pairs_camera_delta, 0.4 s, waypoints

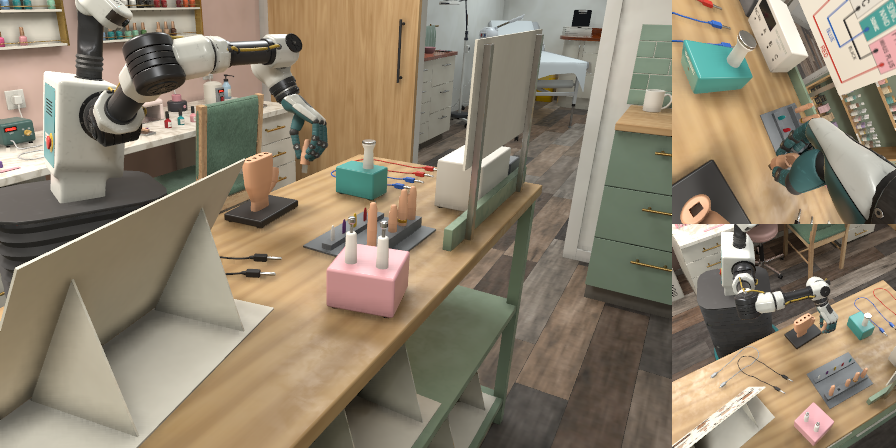R -71 -164 1325, -13 98 16, 99 14 -5, 13, tips 15 32 124, 21 61 126, 3 61 125, -12 55 122, -28 57 109. Base. Camera 503, 1 -93 -38

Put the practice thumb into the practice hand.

position x=+1 y=+1 z=-2 rotation rx=+0.1 ry=+0.1 rz=+0.0 grip=-13 thumb thumb_x=+1 thumb_y=+14 thumb_z=-4 index index_x=-1 index_y=-10 index_z=-3 middle middle_x=+1 middle_y=-6 middle_z=-2 ring ring_x=+0 ring_y=+0 ring_z=+0 little little_x=+0 little_y=+0 little_z=+0 | base forward=+8 left=+40 turn_left=+2.9
